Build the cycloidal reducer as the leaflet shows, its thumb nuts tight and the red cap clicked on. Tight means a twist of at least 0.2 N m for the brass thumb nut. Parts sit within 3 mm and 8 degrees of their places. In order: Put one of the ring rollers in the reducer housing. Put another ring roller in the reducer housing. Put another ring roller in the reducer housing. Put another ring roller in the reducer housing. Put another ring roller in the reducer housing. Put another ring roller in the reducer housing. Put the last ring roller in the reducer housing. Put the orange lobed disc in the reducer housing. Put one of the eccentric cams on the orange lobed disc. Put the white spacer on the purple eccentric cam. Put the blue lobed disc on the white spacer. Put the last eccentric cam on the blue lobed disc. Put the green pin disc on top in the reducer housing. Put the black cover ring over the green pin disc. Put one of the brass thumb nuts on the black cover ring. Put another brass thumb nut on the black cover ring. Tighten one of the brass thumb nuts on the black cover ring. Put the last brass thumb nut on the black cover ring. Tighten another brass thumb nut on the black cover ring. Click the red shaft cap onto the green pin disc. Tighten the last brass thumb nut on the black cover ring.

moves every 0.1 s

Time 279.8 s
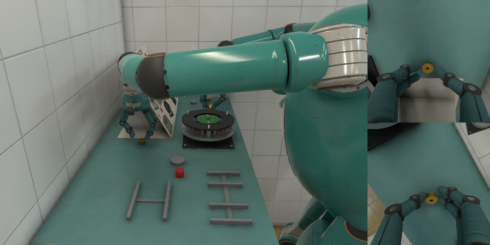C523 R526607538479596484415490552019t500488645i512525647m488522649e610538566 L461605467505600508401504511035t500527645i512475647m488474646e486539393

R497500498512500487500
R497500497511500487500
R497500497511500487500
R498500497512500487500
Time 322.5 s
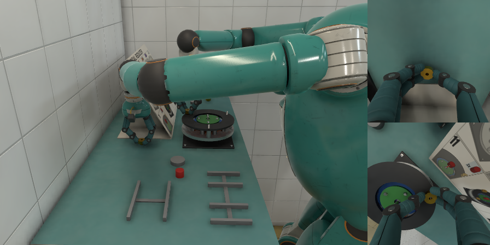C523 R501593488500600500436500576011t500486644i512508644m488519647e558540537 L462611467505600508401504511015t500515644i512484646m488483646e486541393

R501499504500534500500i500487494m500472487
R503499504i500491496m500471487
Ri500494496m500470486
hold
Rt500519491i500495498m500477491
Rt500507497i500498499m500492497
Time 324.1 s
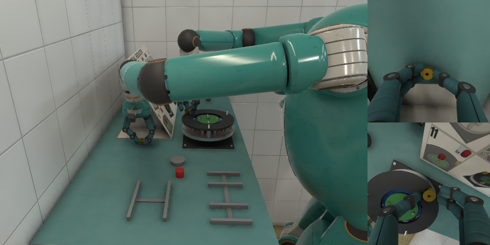C523 R501593489500600500452500588034t500476645i512530647m488525646e559541538 L462611467505600508401504511015t500515644i512484646m488483646e486542393

Ri500494500
hold
hold
Rt500504500i500497500m500496500
Rt500511500i500489500m500488500
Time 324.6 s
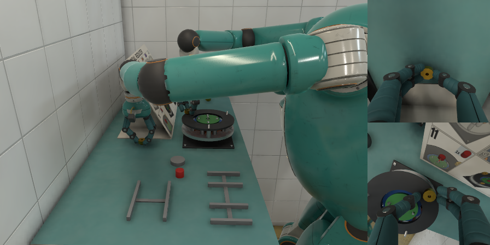C523 R501593489500600500452500588029t500477645i512524646m488523647e559541537 L462611467505600508401504511015t500515644i512484646m488483646e486542393

Rt500511500i500488500m500488500
Rt500510500i500488500m500490500
Rt500506497i500497498m500496497
Rt500517491i500491494m500487493
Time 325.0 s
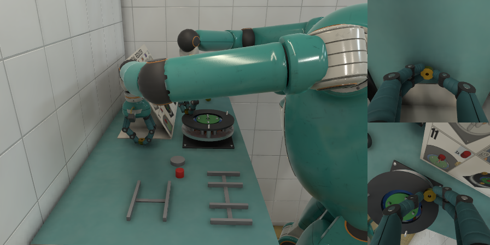C523 R501592489500600500452500588017t500482646i512516647m488517647e559540537 L462611467505600508401504511015t500515644i512484646m488483646e486541393

Rt500522487i500486492m500483491
Rt500518491i500489495m500486494
R500499500500503500500t500521491i500486495m500483494
R500499500500516500500t500523489i500483494m500481493
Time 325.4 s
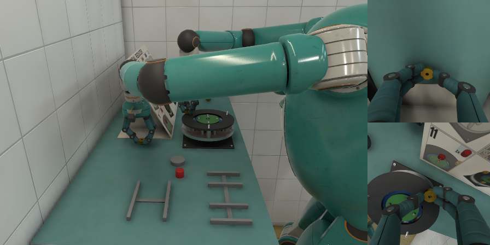C523 R501593489500600500457500590015t500484644i512516645m488516646e559541537 L462611467505600508401504511015t500515644i512484646m488483646e486541393

R499499500500527500500t500526487i500481493m500479491
R499499500500520500500t500523488i500483493m500481492
Rt500524488m500480492
Rt500526486i500483492m500477490
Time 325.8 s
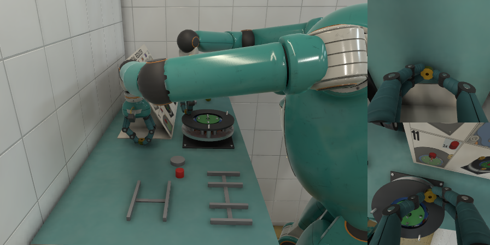C523 R501593489500600500478500598013t500485644i512514645m488516646e558542537 L462611467505600508401504511015t500515644i512484646m488483646e486541393

hold
R501500500500503500500
R500499501500516500500
R500499501500527500500
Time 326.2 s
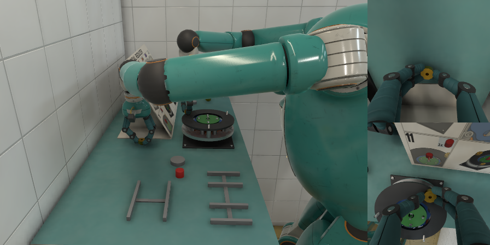C523 R501593489500600500492500600013t500485644i512514645m488516646e558542537 L462611467505600508401504511015t500515644i512484646m488483646e486541393

R501499501500521500500
R501499501500509500500
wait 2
Rt500514494i500492497m500488496
Rt500501500i500499500m500499500
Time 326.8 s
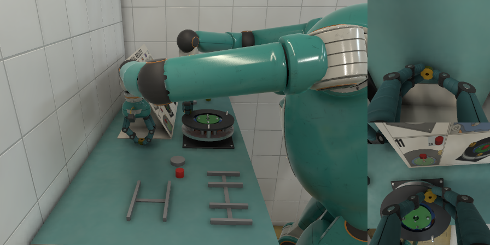C523 R501593489500600500504500600014t500484644i512514645m488517647e558543537 L462611467505600508401504511015t500515644i512484646m488483646e486541393

Rt500498500i500501500m500501500
Rt500498500i500503500m500502500
Rt500497499i500504499m500503499
Rt500495500i500507500m500506500
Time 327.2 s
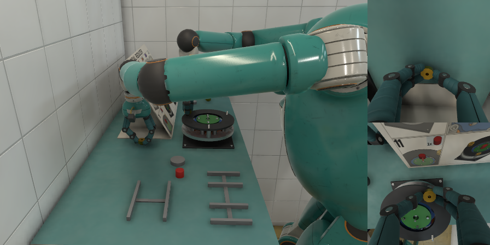C523 R501592489500600500506500600021t500480645i512517645m488519646e558543537 L462611467505600508401504511015t500515644i512484646m488483646e486541393

Rt500494500i500508501m500505500
Ri500508501
Ri500504501
hold
hold
Ri500499500
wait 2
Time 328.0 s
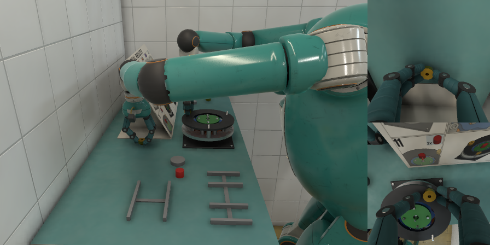C523 R501593489500600500506500600032t500475645i512524646m488524647e559543537 L462611467505600508401504511015t500515644i512484646m488483646e486542393

R501489501t500498500i500502500m500502500e499490501 L501489500
R502479506500497500500 L503477499500499500500
R506481522500489500500m500502500 L509468498500496500500
R512493540500480500500 L519469497499493500500
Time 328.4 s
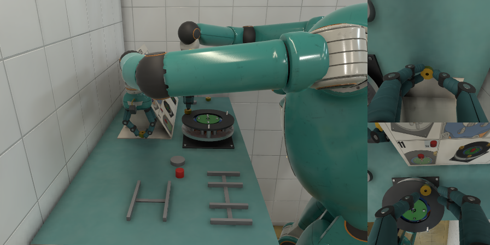C523 R502586493500600500498500600036t500473645i512526646m488525647e560538540 L464602466505600509400504508014t500515644i512484646m488483646e485537391

R515503551500475501500 L529469497499489500500
R516509554500473501500 L537474495499486500500t500484493m500516493
R517511554501473500500 L544479492500483500500
R517510553501473500500 L548482492500481499500
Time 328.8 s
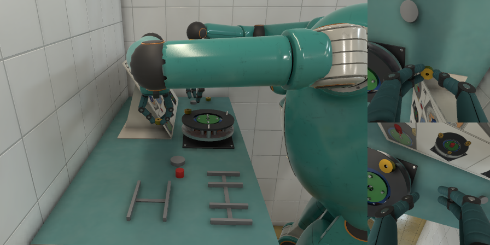C523 R509589517499600500460499592036t500473645i512526646m488526647e575538553 L479591464502600509401503487014t500516644i512484646m488484646e484531384

R517511553501473501500 L552486491500479499500
R516511553501473501500e533495518 L555490491500479499500
R515510554501473501500e530494514 L555492491500479499500
R514510554501473500500e528495511 L551493491500480499500
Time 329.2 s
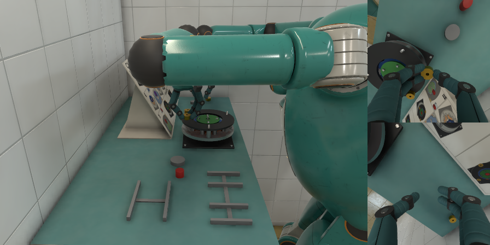C523 R516594540498600501427498568036t500473645i512526646m488526647e590537560 L502585460499600510410503457014t500516644i512485646m488484645e484529382

R515510553501473500500 L543498494500484499500
R515512552501473501500 L533504497499487499500
R514511552501474501500 L518508499500492499500
R514511549501475501500 L507509500
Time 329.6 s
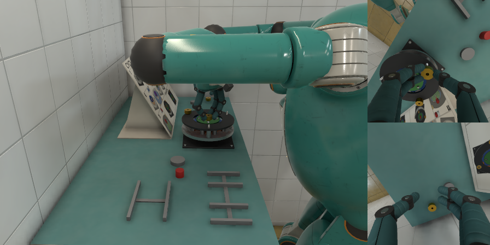C523 R523599563497600500406497534036t500473645i512526646m488526647e599536564 L517586458498600509420504441014t500516644i512485646m488484645e484529386

R511512539501479501500 L502506500
R508512528502485501500
R504511516502491500500
R502510507
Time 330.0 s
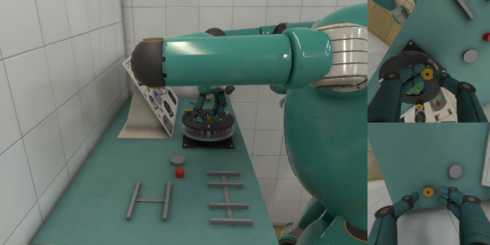C523 R526604576496600501401495511036t500473645i512526646m488526647e603538564 L517588458498600510420504441014t500516644i512485646m488484645e484530386

R501506502500499500500
hold
L500500500
hold
hold
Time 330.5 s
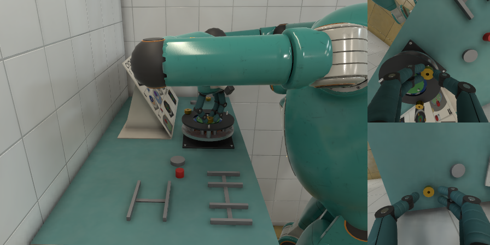C523 R527605577496600501401495510036t500473645i512526646m488526647e603538564 L517588458498600510420504441014t500516644i512485646m488484645e484531386

R500507500 L499501502497500498500
R501513501 L498501503494500497500
R501514501 L499502502
R501509501 L500502501499500499500
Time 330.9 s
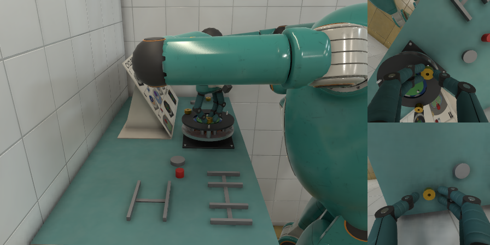C523 R527610577496600501401496510036t500473645i512526646m488526647e602540564 L517588459501600504420503440014t500516644i512485646m488484645e484531389

R501504500 L500502500
R500501500 L500503500
L500504500
L500503500
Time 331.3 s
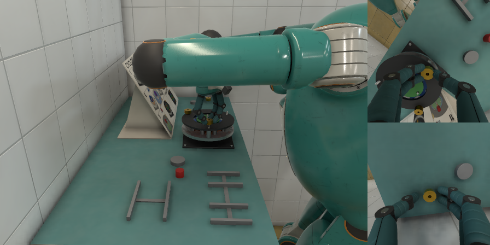C523 R527611577496600501401496510036t500473645i512526646m488526647e602541564 L517590459502600504420504440014t500516644i512485646m488484645e485532389

L500503500
L500505500
L500504500
L500503501500504500500
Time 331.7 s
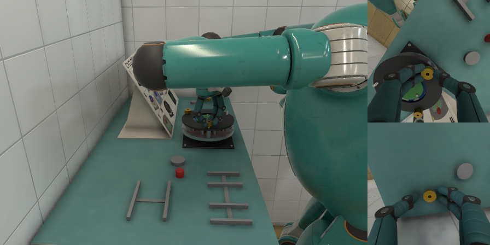C523 R527611577496600501401496510036t500473645i512526646m488526647e602541564 L517591459502600504420504440014t500516644i512485646m488484645e485533389

L500502502500524500500
L499501502500546500500
L499501503500556500500e500495504
L500501503500558500500
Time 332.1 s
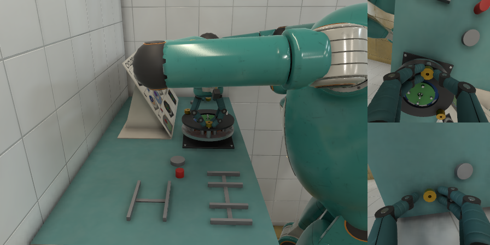C523 R527611577496600501401495510036t500473645i512526646m488526647e602541564 L517592459504600502400504493014t500516644i512485646m488484645e485532389

L500501503501558500500
L500501503501558500500
L501501503500558500500
L501502502500559500500
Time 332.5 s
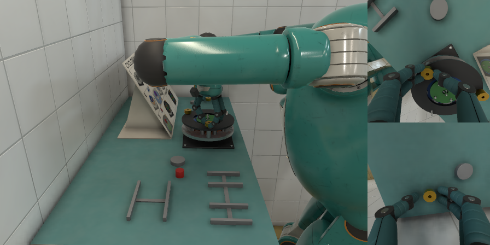C523 R527611577496600501401495510036t500473645i512526646m488526647e602541564 L517592460504600499430504572014t500516644i512484646m488484645e485531392

L501502502500559500500
L502501501500558500500
L502501501500558500500e500496506
L502502501500558500500
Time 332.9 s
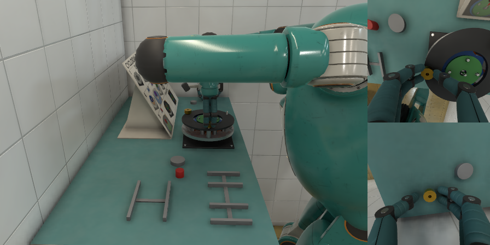C523 R527611577496600501401496510036t500473645i512526646m488526647e602541564 L518592460502600496511504599014t500516644i512484646m488484645e485530394

L502501500500559500500
L501501500501559500500
L501502499500558500500
L501501499500558500500
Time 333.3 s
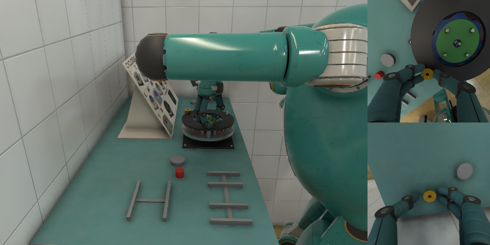C523 R527611577496600501401495510036t500473645i512526646m488526647e603541564 L518592459498600496583504556014t500516644i512485646m488484645e485529395

L500501499500559500500t500483492i500513496m500514495e500495499
L500501499500558500500
L499501499500558500500
L499501499500558500500
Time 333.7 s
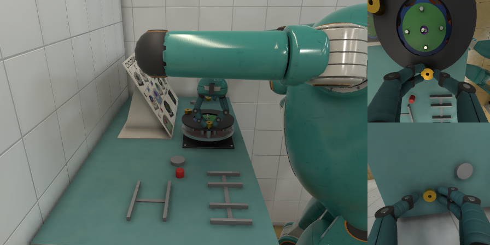C523 R527611577495600501401495510036t500473645i512526646m488526647e603541564 L518592459496600499596504472014t500516644i512485646m488484645e485528394

L498502500500558500500
L498502500500558500500
L498501500500558500500
L497501500500559500500e499496495
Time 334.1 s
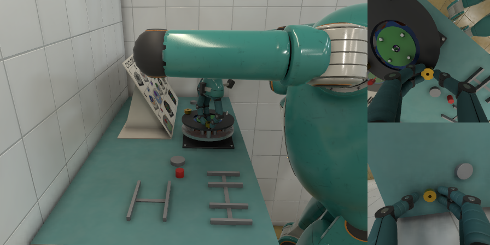C523 R527611577495600501401495510036t500473645i512526646m488526647e603541564 L517592459496600502540504408014t500516644i512485646m488485645e485527392

L498501501500559500500
L498501501500554500500
L498501501500534500500
hold
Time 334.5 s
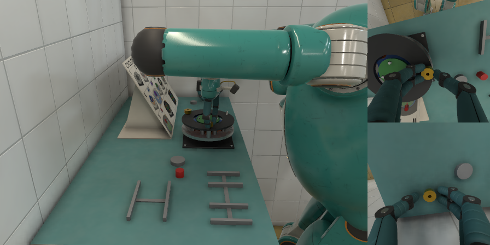C523 R527610577495600501401495510036t500473645i512526646m488526647e603541564 L517592459499600504469504405014t500516644i512485646m488485645e484526390

hold
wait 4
R499501500
hold
hold
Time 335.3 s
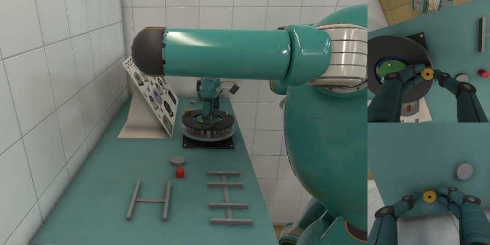C523 R527611577496600501401495510036t500473645i512526646m488526647e602541564 L517592459499600504468504405014t500516644i512485646m488485645e484526390

hold
Rt500508500i500492500m500491500 Lt500490496i500507498m500506498
Rt500511500i500488500m500489500 L499501501500496500500t500499500i500501500m500501500
Rt500508500i500492500m500493500 L500502501500475500500t500502500i500499500m500499500
Rt500505499i500496499m500495499 L500502501499454500500t500503500i500497500m500497500
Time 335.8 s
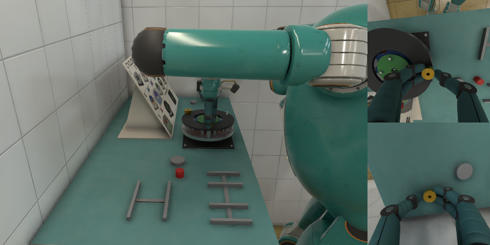C523 R527611577495600501401495510020t500481645i512517647m488518647e602541564 L517592459498600504493503400018t500519645i512484646m488484645e484526390

Rt500511495i500492496m500490496 L501501500499444500500i500497500
Rt500519492i500486495m500485494 L501500500500441501500e502499507
Rt500519492i500485495m500484494 L502500501500441501500
Rm500484494 L502500502500441501500
